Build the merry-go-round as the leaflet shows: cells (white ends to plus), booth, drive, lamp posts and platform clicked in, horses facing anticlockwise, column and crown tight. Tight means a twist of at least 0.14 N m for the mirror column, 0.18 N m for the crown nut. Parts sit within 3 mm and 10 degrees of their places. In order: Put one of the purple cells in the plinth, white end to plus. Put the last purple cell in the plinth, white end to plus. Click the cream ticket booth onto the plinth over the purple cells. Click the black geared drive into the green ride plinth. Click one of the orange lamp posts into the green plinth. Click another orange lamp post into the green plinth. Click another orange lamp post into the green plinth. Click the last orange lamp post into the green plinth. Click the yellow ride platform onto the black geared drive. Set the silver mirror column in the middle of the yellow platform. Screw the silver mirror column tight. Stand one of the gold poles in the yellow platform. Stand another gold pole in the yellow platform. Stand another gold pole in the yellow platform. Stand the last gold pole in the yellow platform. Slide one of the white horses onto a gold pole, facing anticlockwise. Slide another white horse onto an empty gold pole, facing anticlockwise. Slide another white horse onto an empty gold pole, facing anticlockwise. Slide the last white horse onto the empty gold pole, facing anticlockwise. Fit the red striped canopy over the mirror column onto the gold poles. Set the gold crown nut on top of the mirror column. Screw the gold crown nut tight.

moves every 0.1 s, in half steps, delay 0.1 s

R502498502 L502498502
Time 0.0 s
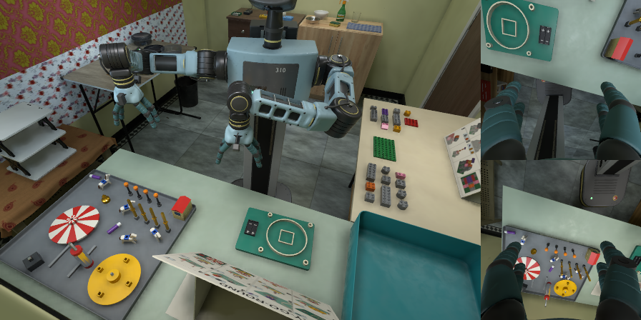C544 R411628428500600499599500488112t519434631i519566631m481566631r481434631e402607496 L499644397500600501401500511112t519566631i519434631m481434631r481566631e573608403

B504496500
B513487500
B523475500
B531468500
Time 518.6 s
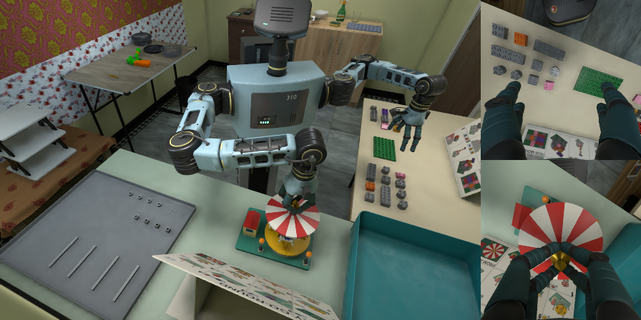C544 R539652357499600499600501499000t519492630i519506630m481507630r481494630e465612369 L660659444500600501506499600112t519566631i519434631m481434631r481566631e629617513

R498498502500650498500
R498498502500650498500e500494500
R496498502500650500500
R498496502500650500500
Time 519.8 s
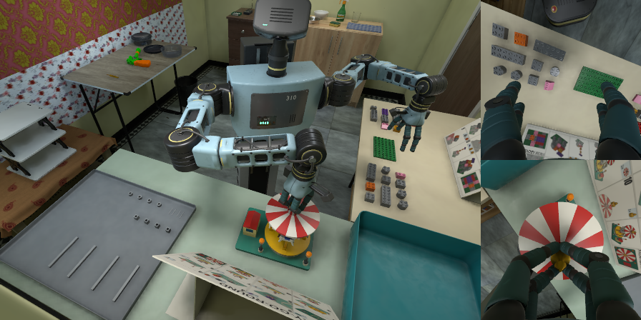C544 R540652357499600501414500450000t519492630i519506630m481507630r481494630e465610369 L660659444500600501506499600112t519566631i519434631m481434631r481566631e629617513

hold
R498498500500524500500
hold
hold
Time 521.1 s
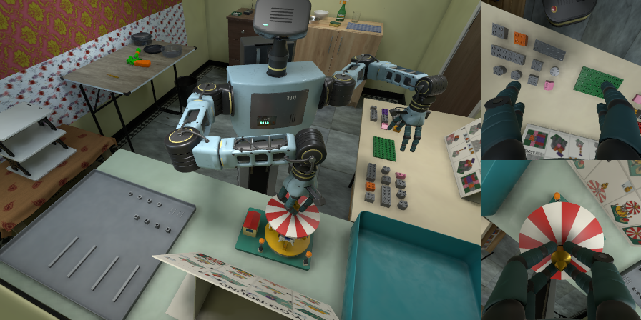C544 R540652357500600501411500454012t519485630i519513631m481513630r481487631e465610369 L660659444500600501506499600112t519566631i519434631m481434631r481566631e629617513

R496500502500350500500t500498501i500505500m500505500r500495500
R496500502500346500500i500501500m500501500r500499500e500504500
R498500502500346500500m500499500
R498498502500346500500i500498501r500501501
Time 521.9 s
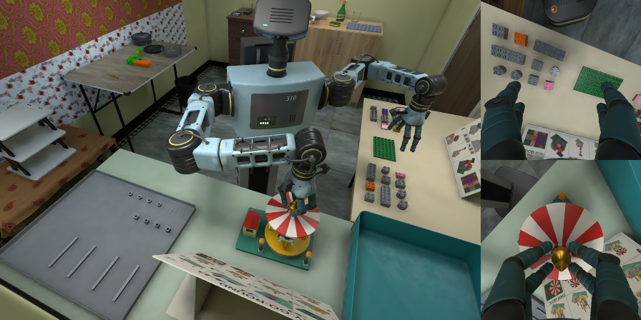C544 R539652357499600499556500417022t519481631i519519631m481520631r481480631e465612369 L660659444500600501506499600112t519566631i519434631m481434631r481566631e629617513

R498498500500346500500
R498498500500346500500e502498500
R498498500500346500500
R498500500500346500500
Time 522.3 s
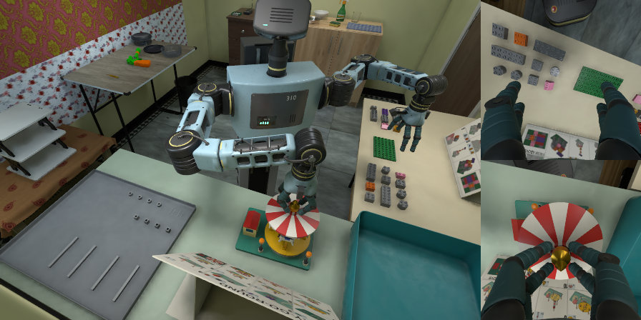C544 R539652357500600499599500488022t519481631i519519631m481520631r481481631e465612369 L660659444500600501506499600112t519566631i519434631m481434631r481566631e629617513

R498500500500346500500
R498500502500346500500
R498498502500346500500e502500500
R498500504500346500500
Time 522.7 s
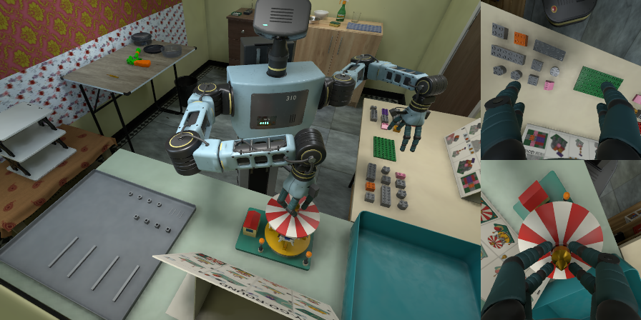C544 R540652357501600499566500575022t519481631i519519631m481520631r481481631e465613369 L660659444500600501506499600112t519566631i519434631m481434631r481566631e629617513

R498500502500346500500
R498500502498346500500
R496500502498346500500e502498500
R496500502498346500500
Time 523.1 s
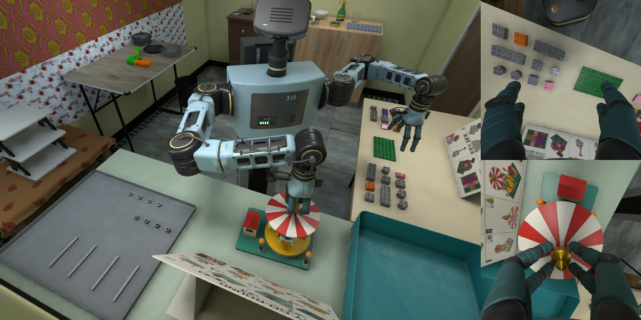C544 R540652357501600500497500600022t519481631i519519631m481520631r481481631e466613369 L660659444500600501506499600112t519566631i519434631m481434631r481566631e629617513

R496500502500346500500
R496500502500346500500
R496500500500354500500
R496500500500394500500
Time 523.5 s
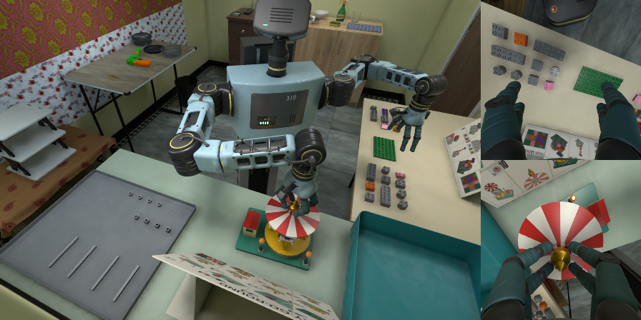C544 R540652357501600501423500563022t519481631i519519631m481520631r481481631e466614369 L660659444500600501506499600112t519566631i519434631m481434631r481566631e629617513

R498498500500440500500
hold
R498498502
hold
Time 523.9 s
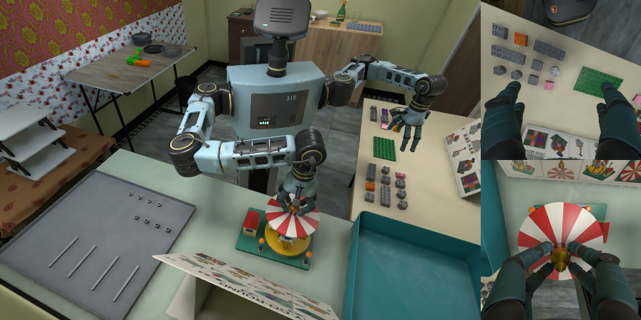C544 R540652357500600501405500531022t519481631i519519631m481520631r481481631e466614369 L660659444500600501506499600112t519566631i519434631m481434631r481566631e629617513

hold
R496498502500504498500t500505500i500494500m500496501r500505500
R496498502500508498500
R498498502500514500500t500505500i500494500m500496500e500494500
R498498502500524500500t500505500i500494500m500494500r500505500
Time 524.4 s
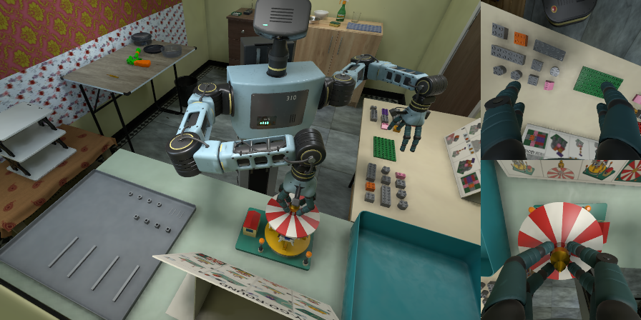C544 R539652357501600501406500533015t519484631i519515631m481517631r481484631e465614369 L660659444500600501506499600112t519566631i519434631m481434631r481566631e629617513

R498498502500544500500t500505500i500494500m500494500r500505500
R498500502500570500500t500505500i500494500
R498500502500604500500t499505500i500494500m500495500r500505500
R498500502500630500500t499505500m500494500r500505500e502494500 Le500500502
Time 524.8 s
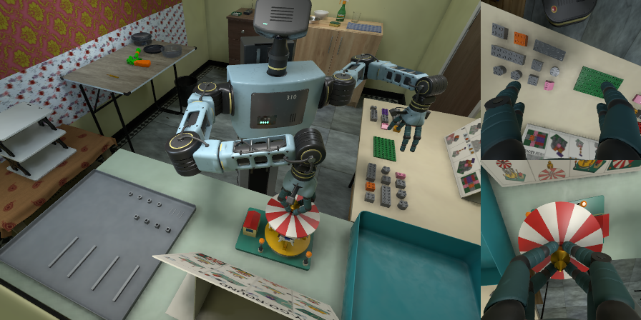C544 R540652357501600501418500557003t519490631i519509632m481511631r481489631e465614369 L660659444500600501506499600112t519566631i519434631m481434631r481566631e629617513

R498500502500648500500t499500500m500494500r500505500
R498500502500656500500i500496499m500499500r500506500
R498500502500658500500t500505498i500491496m500493497r500507497
R498500500500658500500t500511496i500486494m500488494r500512494
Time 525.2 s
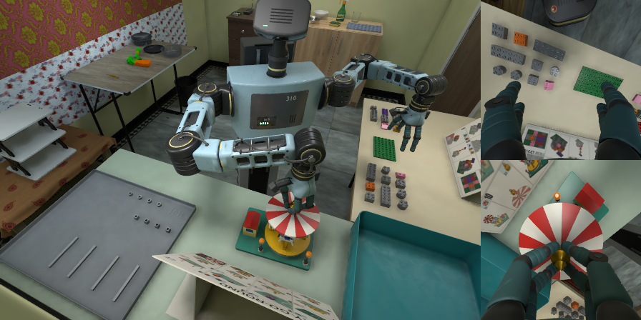C544 R540652357501600500474500596001t518490632i519508632m481509632r481490632e465613369 L660659444500600501506499600112t519566631i519434631m481434631r481566631e629617513

R498500500500658500500t500514494i500482490m500482490r500516491e500494500
R496500500500656500500i500482490m500483491 Le502506498
R498498502500640500500i500482490m500483491r500515492
R498498502500620500500m500484492
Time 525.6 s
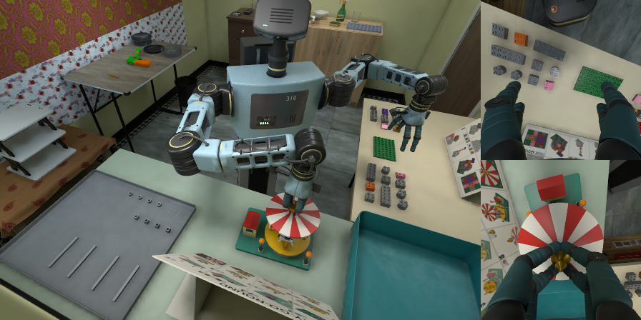C544 R539652357501600499566501575000t519494631i519506631m481507631r481493630e465613369 L660659444500600501506499600112t519566631i519434631m481434631r481566631e629617513

R498498502500604500500
R496496500500596498500e500492500
R496498500500594498500
R498498500500594498500
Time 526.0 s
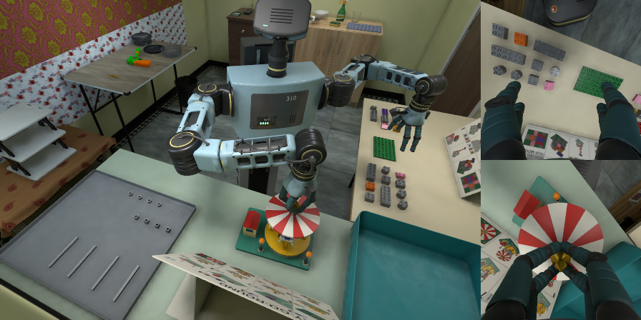C544 R539652357500600499595501532000t519494631i519506631m481507631r481493630e465613369 L660659444500600501506499600112t519566631i519434631m481434631r481566631e629617513

R498498502500594500500
R498496502500594500500
R498496502500594500500
R498496502500594500500
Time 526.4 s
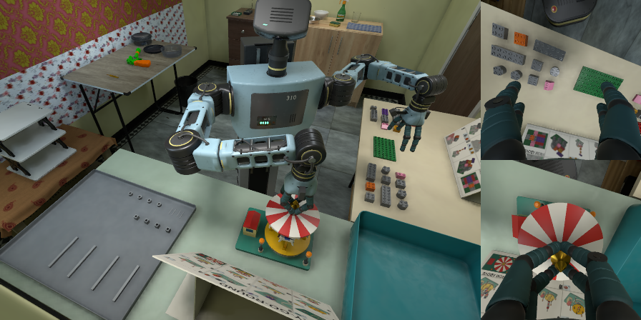C544 R539652357499600499598500480000t519494631i519506631m481507631r481493630e465612369 L660659444500600501506499600112t519566631i519434631m481434631r481566631e629617513

R498496502500594500500e502494500
R498496502498594500500
R498496502498594500500
R496496502498594500500
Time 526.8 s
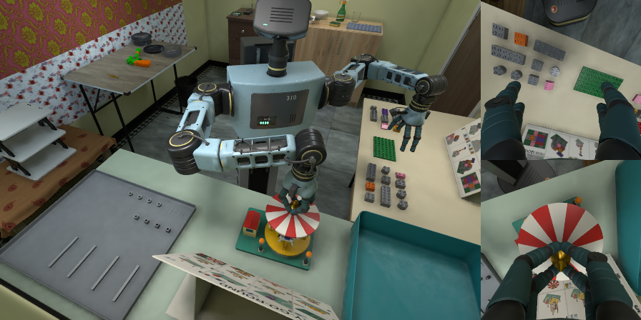C544 R539652357499600500570501429000t519494631i519506631m481507631r481493630e465612369 L660659444500600501506499600112t519566631i519434631m481434631r481566631e629617513

R496496500500594500500
R496498500500594500500e500494500
R496498500500594500500
R496498502500592500500
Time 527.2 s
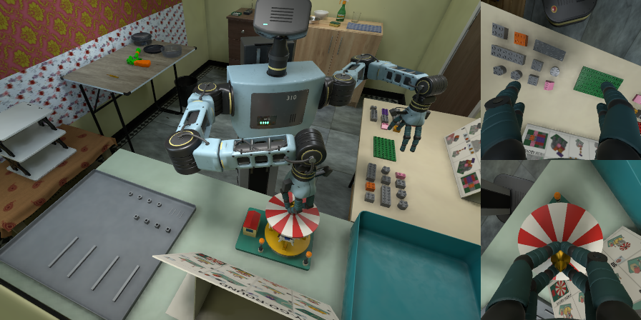C544 R539652357499600500525501403000t519494631i519505631m481507631r481493630e465611369 L660659444500600501506499600112t519566631i519434631m481434631r481566631e629616513

R496498502500592500500
R496498502500594500500
R498498502500594500500e502494500
R498496502500594500500 Le504506496
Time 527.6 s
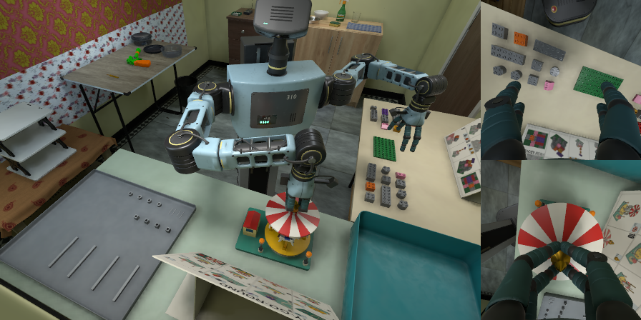C544 R539652357499600501480501402000t519494631i519505631m481507631r481493630e465611369 L660659444500600501506499600112t519566631i519434631m481434631r481566631e629616513

R498496502500594500500e502492500
R496498502500488500500
hold
hold
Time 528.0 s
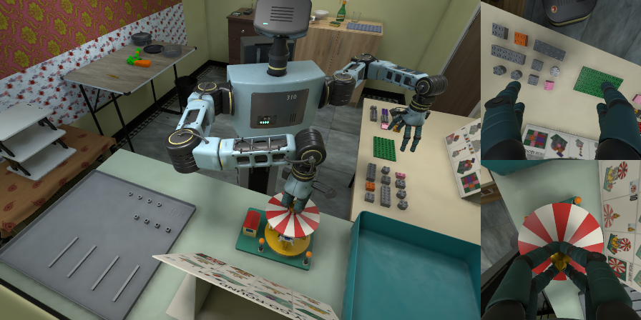C544 R540652357499600501448501415000t519493631i519504631m481506630r481493630e465611369 L660659444500600501506499600112t519566631i519434631m481434631r481566631e629616513

R498500502
Ri500484492
Rt499511495i500481490m500485492r500518491
R498498502500502500500t499515491i500474484m500478486r500525485
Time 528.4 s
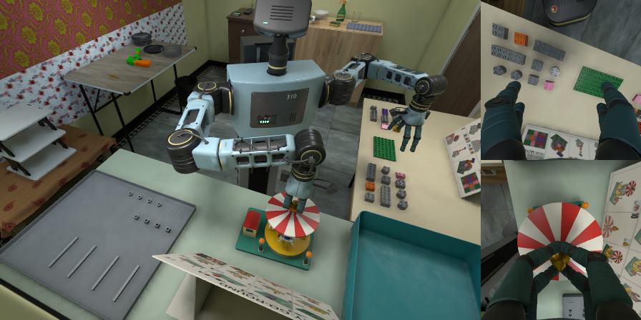C544 R539652357499600501460501408000t520496630i519504630m481504630r481493630e465611369 L660659444500600501506499600112t519566631i519434631m481434631r481566631e629616513

R498500502500504500500t499516491i500473483m500477485r500526484
R498498504500510500500m500477485
R498498504500516500500
R498498502500522500500
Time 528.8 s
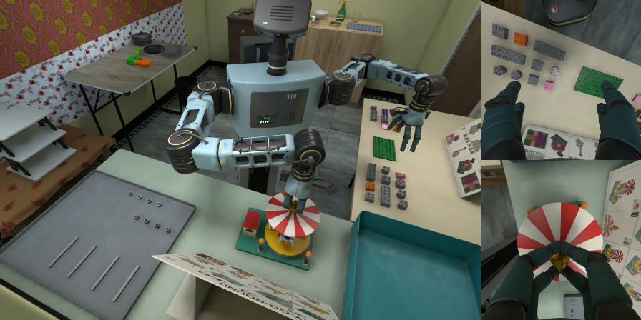C544 R539652357500600501456500410000t521496630i519504630m481503629r481496630e465611369 L660659444500600501506499600112t519566631i519434631m481434631r481566631e629616513

R498498502502524502500
R498498502502526502500t498516491
R498498502502526502500
R498500502500524500500i500474483
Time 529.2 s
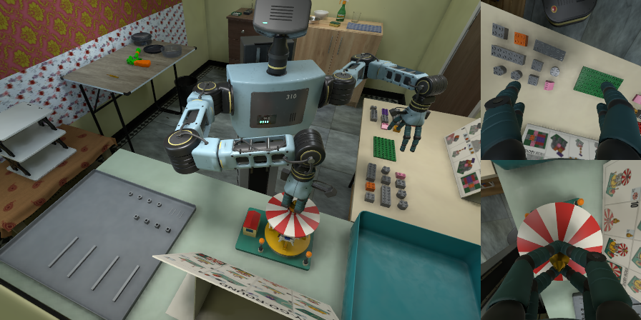C544 R539652357500600501446501416000t521497629i519503630m481503630r481496630e465611369 L660659444500600501506499600112t519566631i519434631m481434631r481566631e629616513

R500500502500522500500
R500500502500520500500
R498500502500520500500m500476484
R498500502500518500500
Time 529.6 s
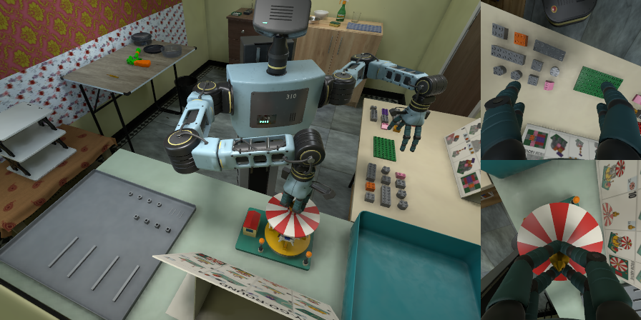C544 R539652357500600501437501423000t521495630i519503630m481504630r481497629e465611369 L660659444500600501506499600112t519566631i519434631m481434631r481566631e629616513

R498500502500516502500
R500500502502512502500
hold
hold
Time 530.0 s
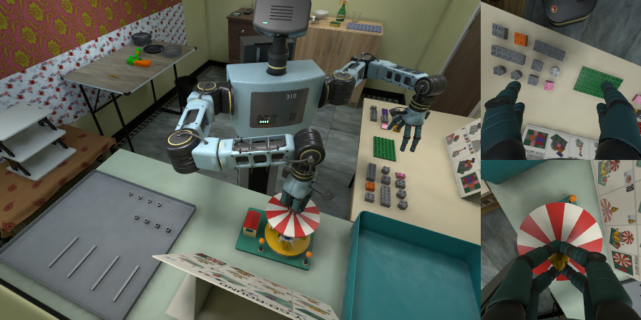C544 R539652357500600501431500428000t521494630i519503631m481504630r481497629e465611369 L660659444500600501506499600112t519566631i519434631m481434631r481566631e629616513

hold
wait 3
R498500502500506500500
R498498502500510500500
R498498502500514500500
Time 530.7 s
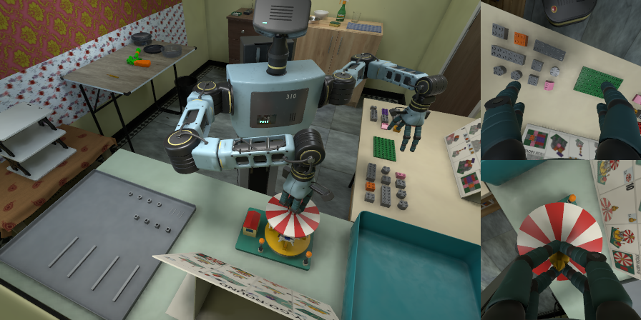C544 R539652357500600501430501429000t521494630i519503631m481504630r481497629e465611369 L660659444500600501506499600112t519566631i519434631m481434631r481566631e629616513

R498498502500518502500
R498498502500518502500
R498498502502520502500
R498498502502520500500
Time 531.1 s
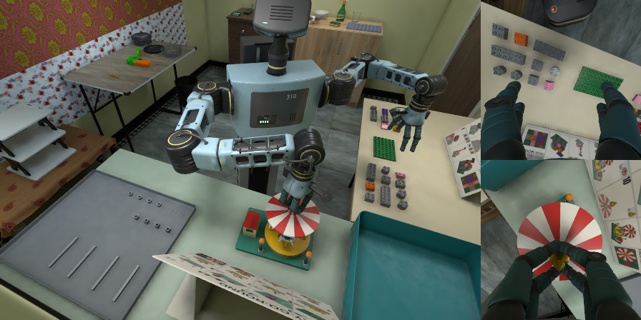C544 R539652357500600500424500435000t521494630i519503631m481504630r481497629e465611369 L660659444500600501506499600112t519566631i519434631m481434631r481566631e629616513

R500498502502520500500
R500498502500516500500
hold
hold
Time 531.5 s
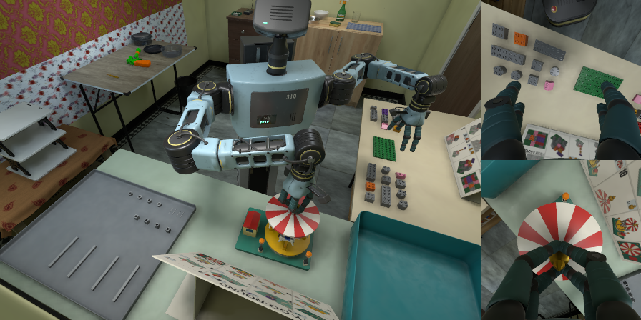C544 R539652357500600501419501442000t521494630i519503631m481505630r481497629e465611369 L660659444500600501506499600112t519566631i519434631m481434631r481566631e629616513

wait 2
Rt498515492i500477485m500479486r500518488
Rt499502497i500493494m500493495r500504496
Rt499488500i500512499m500511500r500486501
Rt499483501i500519500m500518501r500479502
Ri500522501m500520502r500476503
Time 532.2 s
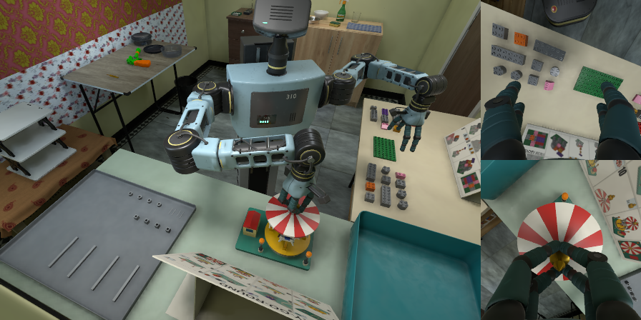C544 R539652357500600501418500443000t521492629i519504629m481505629r481497628e465611369 L660659444500600501506499600112t519566631i519434631m481434631r481566631e629616513

Rt498492501i500521501m500517501r500478502
Ri500508501m500506501r500490501
Rt499499500i500501500m500501500r500499500
Ri500497501m500498500r500503500
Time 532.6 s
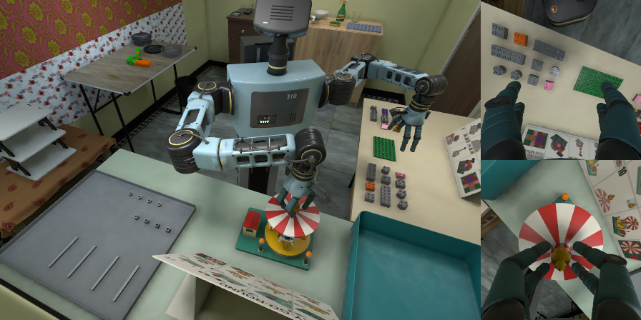C544 R540652357500600501418500443033t519478631i519526630m481525631r481473631e465611369 L660659444500600501506499600112t519566631i519434631m481434631r481566631e629616513

Rr500504500
R496498502
Ri500499500
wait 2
Rt500494500i500506500m500506500r500494500
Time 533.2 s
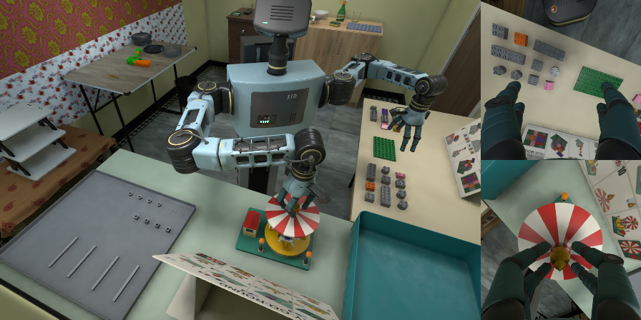C544 R539652357500600501418500443030t519477631i519523631m481523631r481477631e465611369 L660659444500600501506499600112t519566631i519434631m481434631r481566631e629616513

Rt500482500i500518500m500518500r500482500
Rt500481500i500519500m500519500r500481500
hold
hold
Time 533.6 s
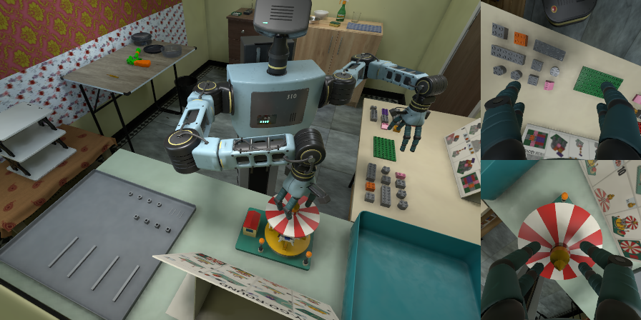C544 R539652357500600501418500443062t519460631i519538632m481538631r481462631e465611369 L660659444500600501506499600112t519566631i519434631m481434631r481566631e629616513

hold
R498496502
R498476500
R496454500e500470502
R490440499e496454504
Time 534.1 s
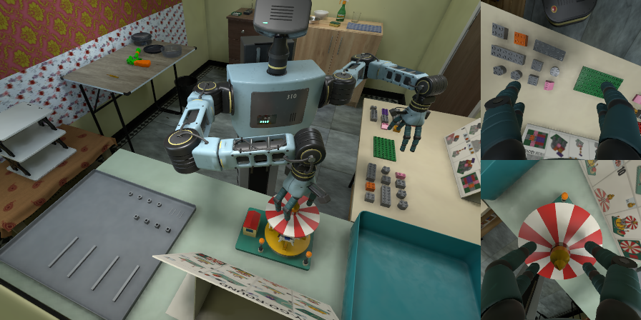C544 R539651357500600501418500443069t519457631i519542631m481543631r481458631e465611369 L660659444500600501506499600112t519566631i519434631m481434631r481566631e629616513

R480438501e488450507
R454442505e461456513
R424450509e433458521
R394458510e406466531
